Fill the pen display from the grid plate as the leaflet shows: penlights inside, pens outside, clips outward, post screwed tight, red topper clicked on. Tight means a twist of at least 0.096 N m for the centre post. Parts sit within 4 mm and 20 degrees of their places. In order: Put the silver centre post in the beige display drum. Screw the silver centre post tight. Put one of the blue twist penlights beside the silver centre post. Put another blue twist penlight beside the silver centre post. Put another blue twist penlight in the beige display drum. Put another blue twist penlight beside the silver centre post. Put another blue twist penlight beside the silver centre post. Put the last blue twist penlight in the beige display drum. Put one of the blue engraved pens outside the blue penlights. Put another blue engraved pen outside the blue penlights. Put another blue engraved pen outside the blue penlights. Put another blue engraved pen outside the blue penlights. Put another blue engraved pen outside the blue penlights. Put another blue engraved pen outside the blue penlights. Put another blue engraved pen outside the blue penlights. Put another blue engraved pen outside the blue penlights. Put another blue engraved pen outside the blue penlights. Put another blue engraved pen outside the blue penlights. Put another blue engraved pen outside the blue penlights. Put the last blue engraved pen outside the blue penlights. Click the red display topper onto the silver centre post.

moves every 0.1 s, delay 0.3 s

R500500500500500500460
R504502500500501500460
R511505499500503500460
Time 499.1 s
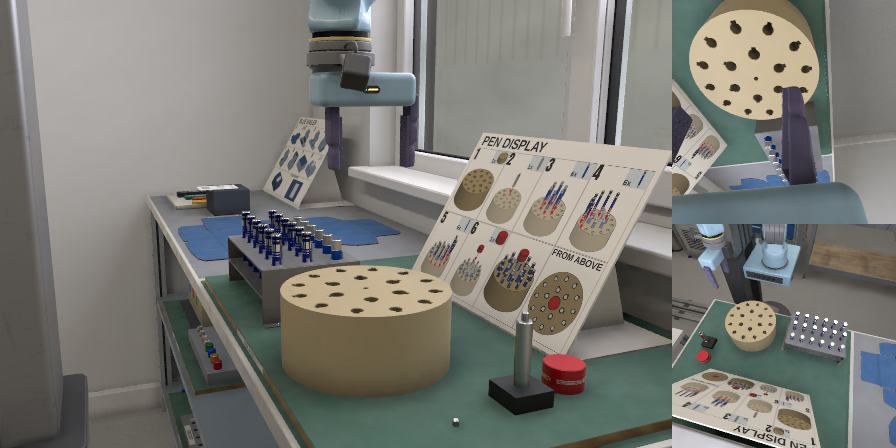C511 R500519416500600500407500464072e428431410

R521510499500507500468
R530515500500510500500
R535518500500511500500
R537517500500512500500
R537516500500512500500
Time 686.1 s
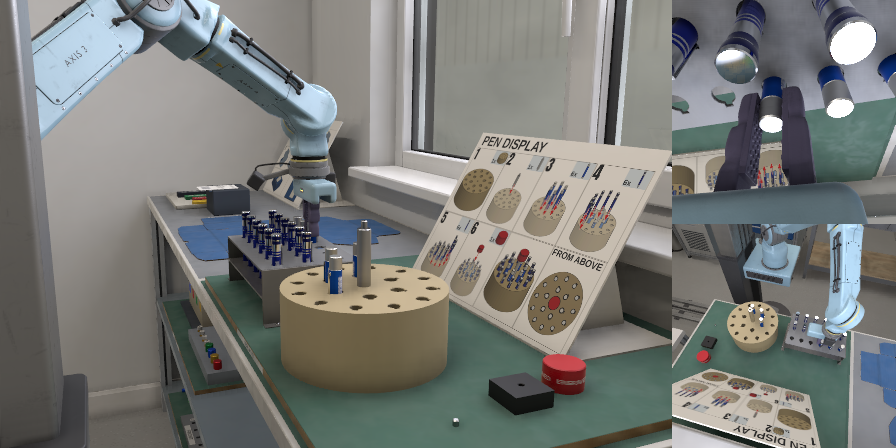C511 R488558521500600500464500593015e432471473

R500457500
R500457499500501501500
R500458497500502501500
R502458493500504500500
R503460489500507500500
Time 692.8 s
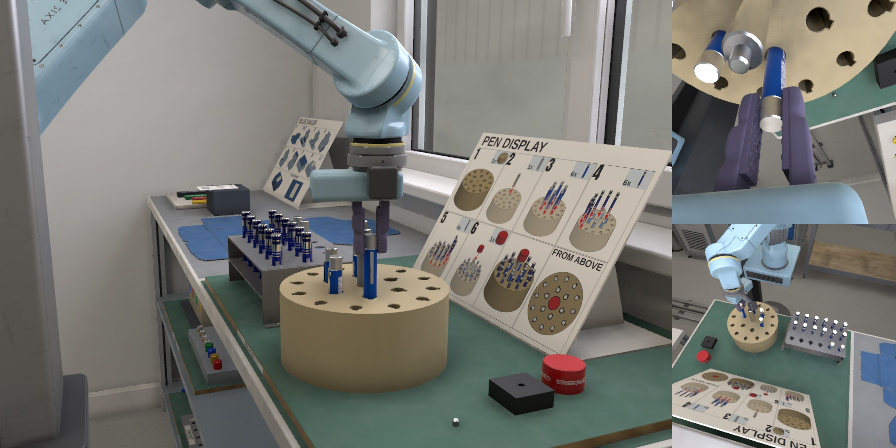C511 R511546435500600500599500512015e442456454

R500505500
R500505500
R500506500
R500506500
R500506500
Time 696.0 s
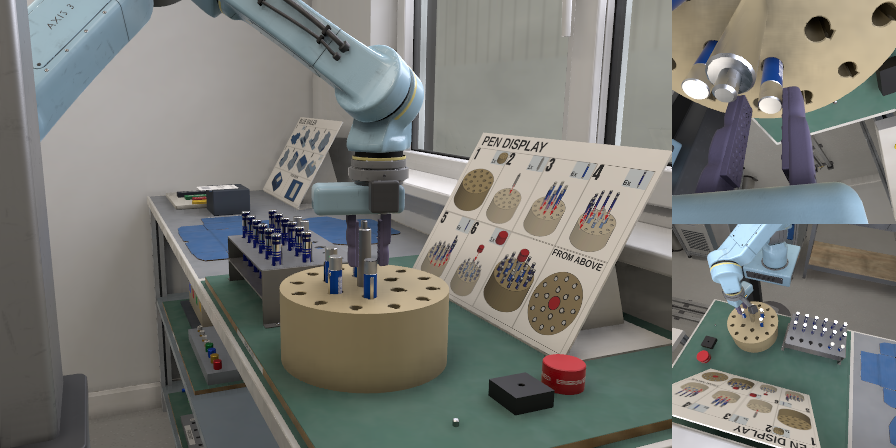C511 R511549435500600500599500512024e444458455

R490486534500482500500
R489496538500479500500
R489501540500478500500
R489501540500478500500
R488501540500478500500
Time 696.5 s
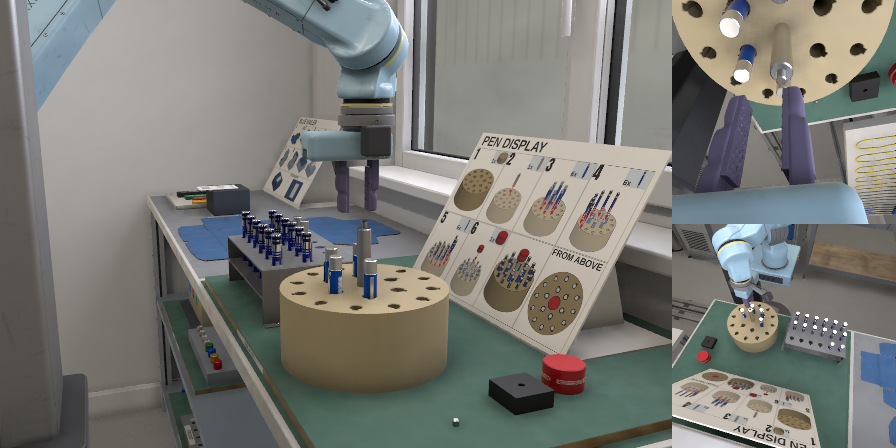C511 R508535448500600500594500534024e434451452

R488501539500478500500
R488501540500478500500
R488501541501478500500
R488501541500478500500
R488501540500478500500
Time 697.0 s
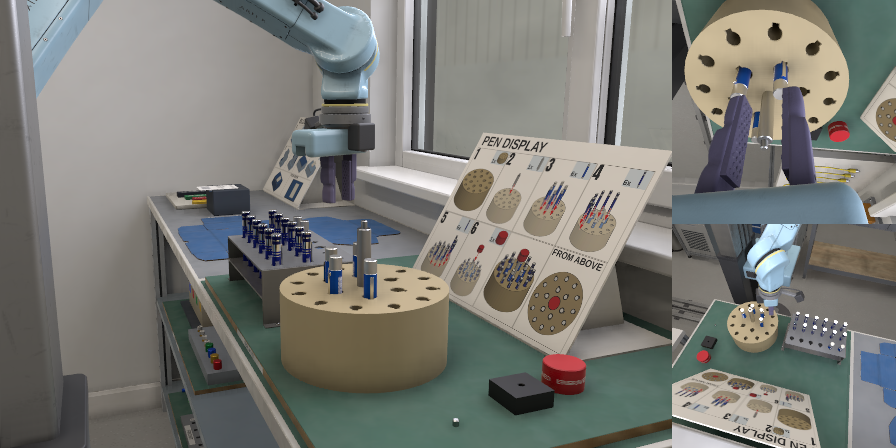C511 R501536469500600500572500570024e429451455

R488501540500478500500
R488501539500478500500
R488501539500479500500
R488501539501479500500
R488501539501478500500
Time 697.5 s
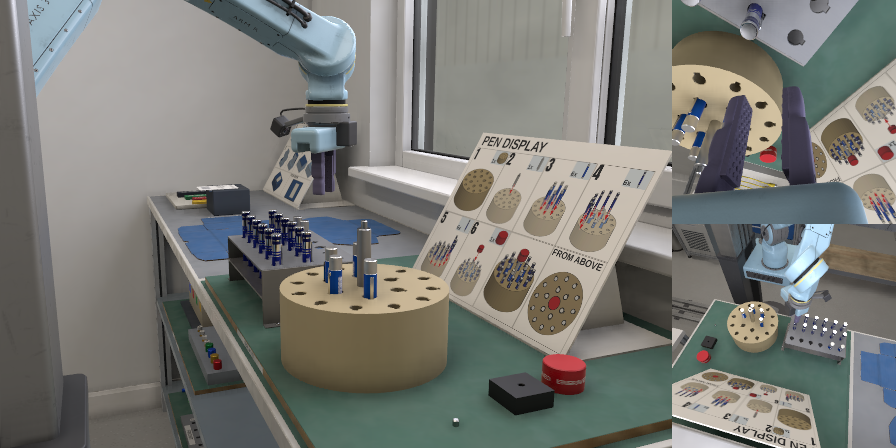C511 R495536492500600500537500593024e427453459

R488500540500478500500
R488501541500478500500
R488503540500478500500
R488506537500479500500
R489512534501481500500
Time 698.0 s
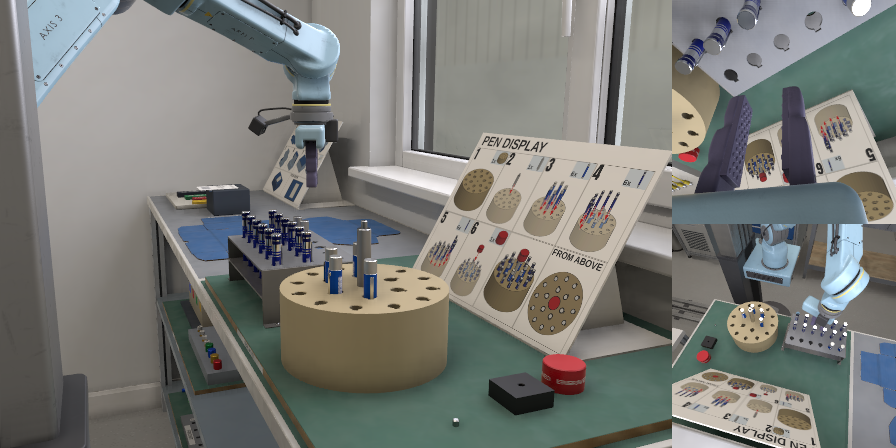C511 R488536513500600500496500600024e427459465

R494525523501488500500
R498535512501494500500
R500531504500498500500
R500520501
R500510500
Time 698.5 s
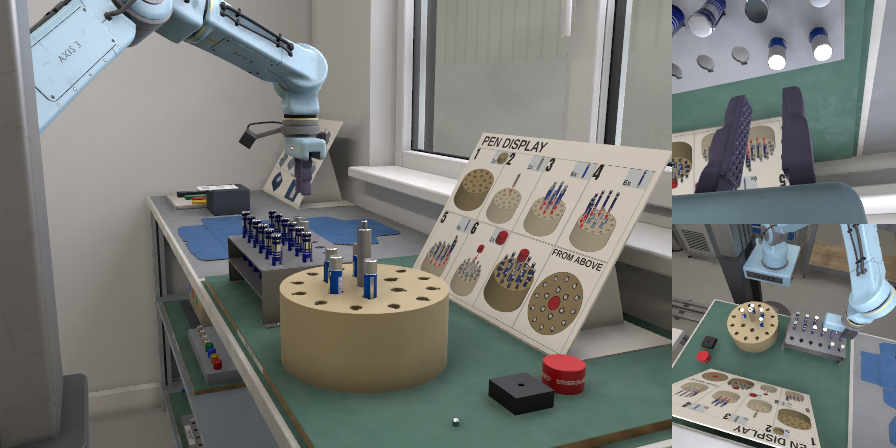C511 R483545530500600500465500594024e429469473

hold
R500500499
hold
hold
R500502500
R500505500
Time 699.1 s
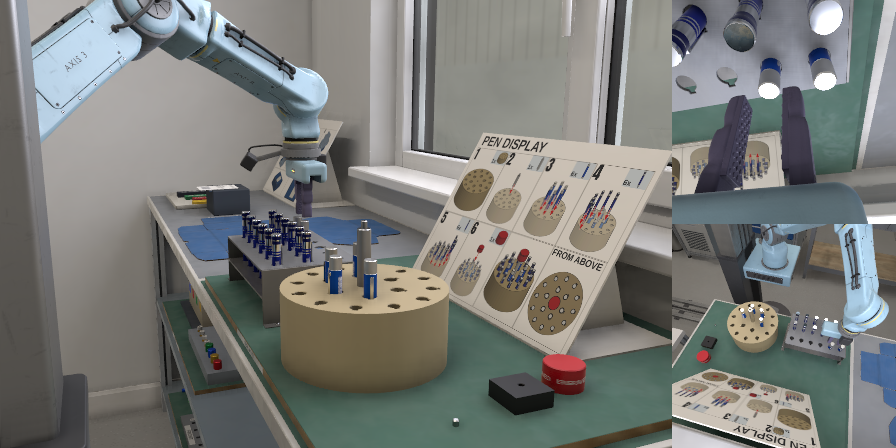C511 R483552531500600500464500593024e430473475

R501509499
R501511499
R501513500
R500513500
R501510499
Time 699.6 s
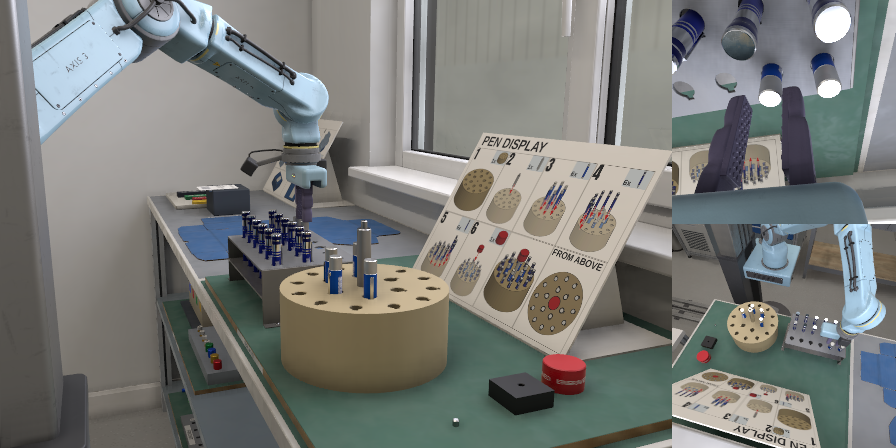C511 R484555530500600500464500593024e430474476

R501506498
hold
hold
hold
R500500500500500500487
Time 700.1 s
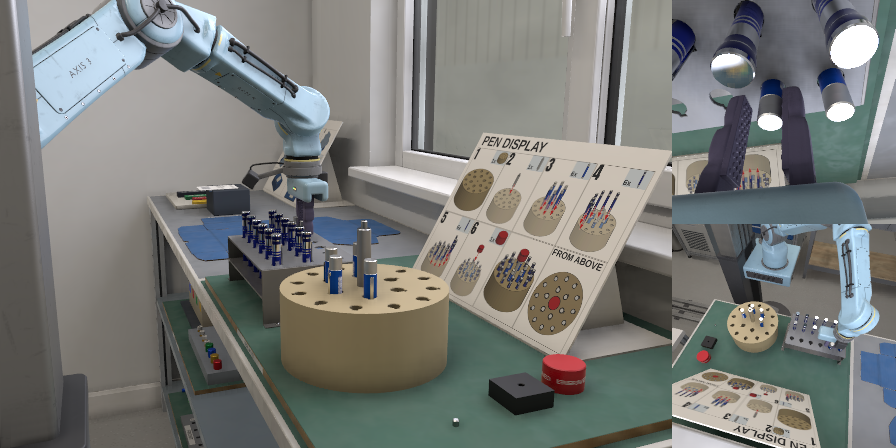C511 R484560530500600500464500593024e431476477

hold
hold
hold
hold
R500500500500500500495
R500500500500500500504
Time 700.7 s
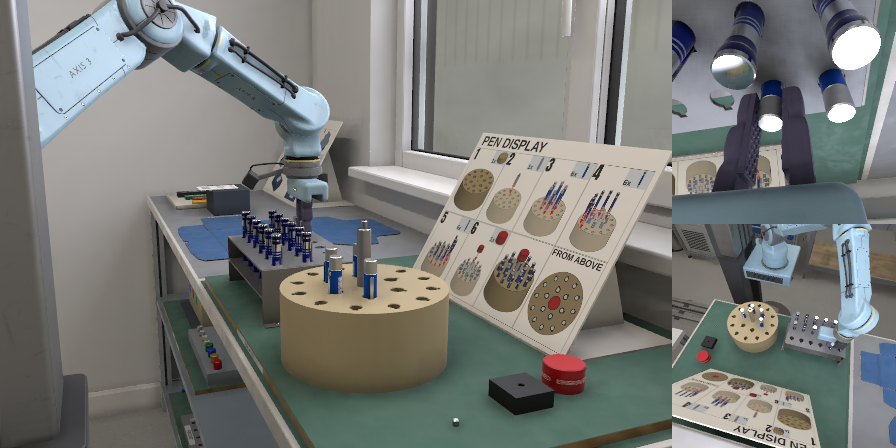C511 R484560530500600500464500593015e431476477

hold
hold
R500493500
R500483500
R500471500
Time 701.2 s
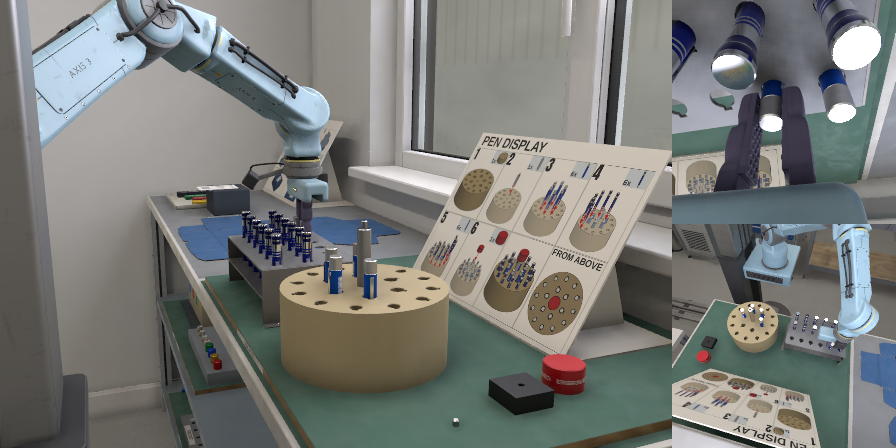C511 R484560530500600500464500593015e431476477

R500463500
R501460500
R501458499
R501459497
R502460493500501500500
